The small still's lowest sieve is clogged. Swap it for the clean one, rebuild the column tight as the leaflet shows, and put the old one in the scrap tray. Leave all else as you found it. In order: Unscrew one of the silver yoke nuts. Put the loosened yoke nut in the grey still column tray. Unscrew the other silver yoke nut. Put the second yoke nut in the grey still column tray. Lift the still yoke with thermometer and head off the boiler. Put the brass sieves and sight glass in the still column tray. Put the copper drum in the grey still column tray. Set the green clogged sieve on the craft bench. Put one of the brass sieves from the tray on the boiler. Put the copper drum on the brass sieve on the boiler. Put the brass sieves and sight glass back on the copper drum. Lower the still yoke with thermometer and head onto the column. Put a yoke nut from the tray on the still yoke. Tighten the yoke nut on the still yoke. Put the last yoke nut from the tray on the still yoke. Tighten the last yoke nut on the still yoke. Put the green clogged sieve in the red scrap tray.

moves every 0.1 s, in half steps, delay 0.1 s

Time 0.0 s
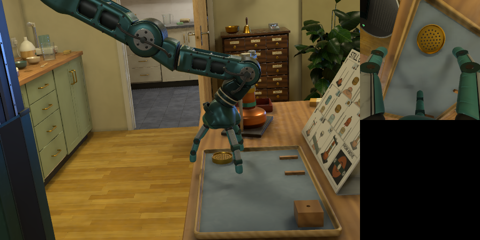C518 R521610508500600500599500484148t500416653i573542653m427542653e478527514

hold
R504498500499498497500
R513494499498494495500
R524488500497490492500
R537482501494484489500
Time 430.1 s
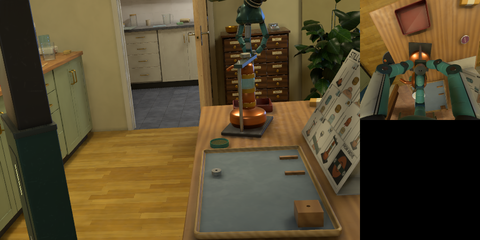C518 R558556612500600501563501422031t500476652i520512652m479512652e507496577

Rt500504500i496498500m504498500
Rt500504500i496498500m504498500
Rt500504500i496498500m504498500
Rt500504500i499500500m500500499
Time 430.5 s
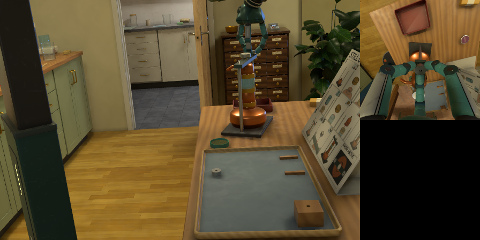C518 R558556612500600501563500422023t500481653i517510653m482510652e507496577

R500500500t500501500i498499499m502499499
Rt500505498i492495496m508495496
Rt500509495i485492492m515491493
R500500500500502500500t500512494i482490491m518490491
R500500500500516500500
R500500500500532500500i484491491
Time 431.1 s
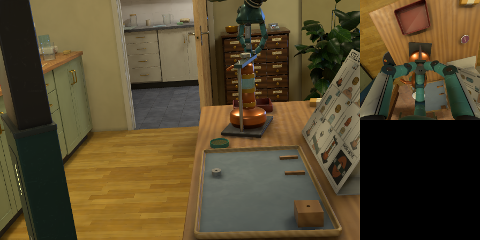C518 R558556612500600501560500420020t500482652i516509652m484509652e506498577

R500500500500550500500
R500500500500564500500
R498500499500572500500
R498500499500574500500
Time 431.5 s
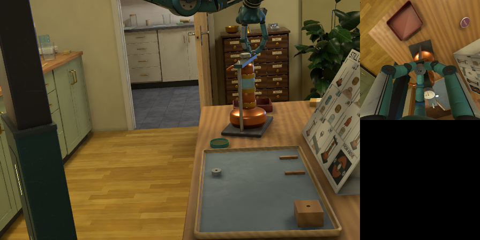C518 R558556612500600500521500402020t500482652i516509652m484509652e500512575

R498500499500574500500
R498500499500574500500
R500500500500574500500
R499500502500572500500
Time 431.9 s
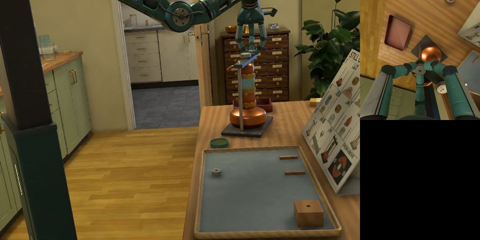C518 R558556612500600500468500405020t500482652i516509652m484509652e494521575

R497500501500572500500
R497500501500572500500
R499500502500560500500
R499500502500542500500
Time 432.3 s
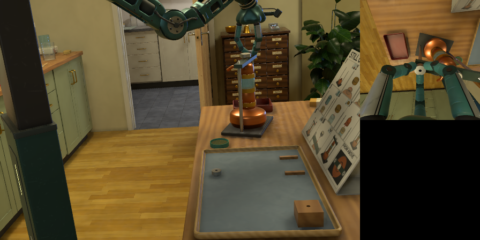C518 R558556612500600501425501434020t500482652i516509652m484509652e490526577

R497500501500522500500
hold
R499500502
hold
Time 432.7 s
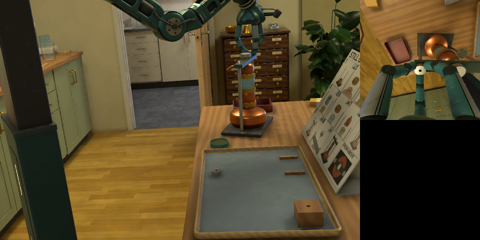C518 R558556612500600501421501439020t500482652i516509652m484509652e489526577

Rt500509496i488493494m512493494
Rt500503499i496498498m504498498
Rt500499500i501500500m499500500
Rt500499500m499501500
Rt500498500i501501500m499501500
Rt500498500i501501500m498501500
Rt500495500i504502500m496503500
Rt500495500i505503499
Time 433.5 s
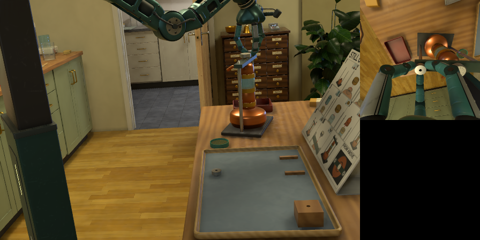C518 R558556612500600501421500438027t500478652i519511653m481511652e489526578

hold
Ri502501500m498501500
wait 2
R500498500500498500500
R500498500500478500500
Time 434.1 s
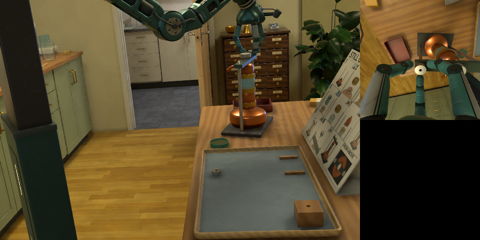C518 R558556612500600501421500438035t500475652i523513652m478513653e489526577

R498500499498454499500
R499502497500426500500
R501500498500404500500
R503498499500392500500
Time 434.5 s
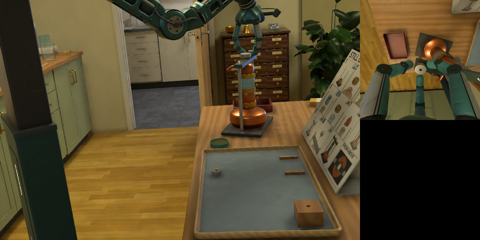C518 R558556612500600500451500413035t500475652i523513652m478513653e493522575

R503500499500388500500
R502500501502388501500
R502500501502394501500
R502500501502412501500
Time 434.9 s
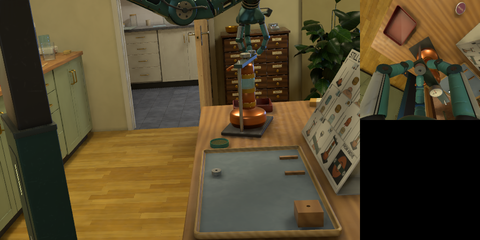C518 R558556612500600500528500404035t500475652i523513652m478513652e502508575

R499500502500436500500
R497500501500464500500
hold
hold
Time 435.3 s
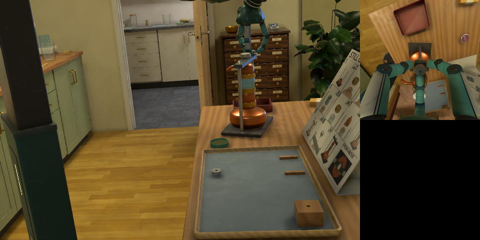C518 R558556612500600501563500422035t500475652i523513652m478513652e507496577

hold
Rt500504500i496498500m504498500
hold
Rt500504500i496497500m504498500
Rt500504500i496497500m504498500
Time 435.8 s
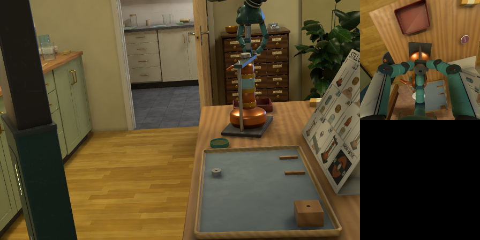C518 R558556612500600501563500422028t500478652i520512653m481511652e506496577

Rt500504500i496497500m504498500
Rt500504500i495497500m504497500
Rt500499500i499499499m501499499
Rt500507496i489494494m511494494
Rt500515492i480488487m520488487
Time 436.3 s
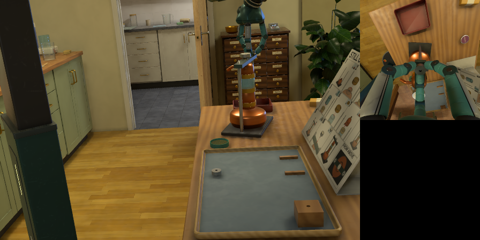C518 R558556612500600500563500422023t500481653i517510653m483510653e506496577

Rt500521489i474485482m526485482
R500498500500508500500m526485483
R500498500500522500500t500519490i475486484
R500498500500540500500
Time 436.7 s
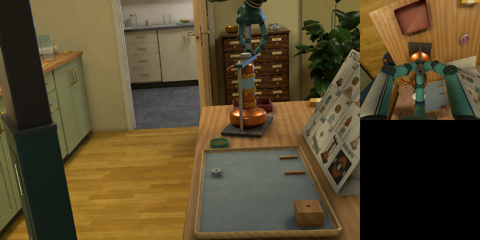C518 R558556612500600500560500420019t500483651i516509651m484509651e506499577

R500496500500558500500
R500498500500570500500
R500498500500574500500
R500498500500574500500
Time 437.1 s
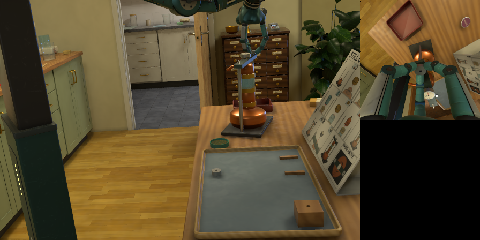C518 R558556612500600500521500402019t500483651i515509651m484509651e500513575

R500498500500574500500
R500498500501574498500
R499498502501574498500
R499498502500574500500
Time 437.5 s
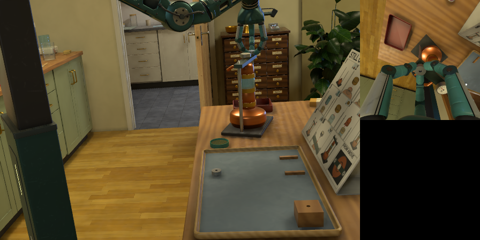C518 R558556612500600500469501405019t500483651i515509651m484509652e494522575

R499498502500572500500
R497498501500564500500
R497498501498552499500
R500498500500534500500
